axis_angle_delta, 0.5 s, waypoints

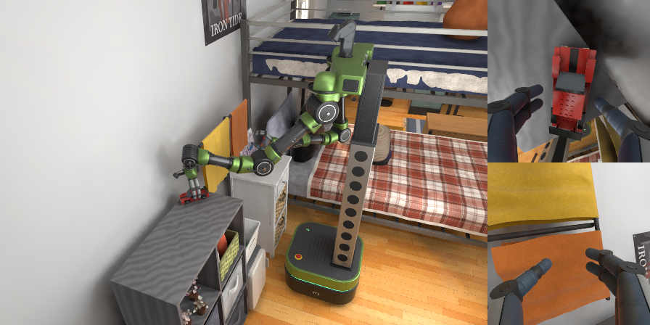R 474 47 1040, 92 25 31, -30 -8 95, 50, tips 0 -34 146, 12 33 147, -12 33 147. L 611 547 978, -13 12 -98, 70 -70 -17, 77, tips 0 48 146, 12 -46 147, -12 -46 147. Camera -140 1653 1985, 33 -77 -54, -93 -38 -3

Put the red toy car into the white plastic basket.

right position: 0.0 0.0 0.0; gripper: 5.0; thumb: 0.0 0.0 0.0; index: 0.0 0.0 0.0; middle: 0.0 0.0 0.0
left position: -0.2 0.2 -1.4; rotation: 0.34 -0.93 -0.08 0.1; gripper: 7.6; thumb: 0.0 -0.1 0.0; index: 0.0 0.2 0.0; middle: 0.0 0.2 0.0
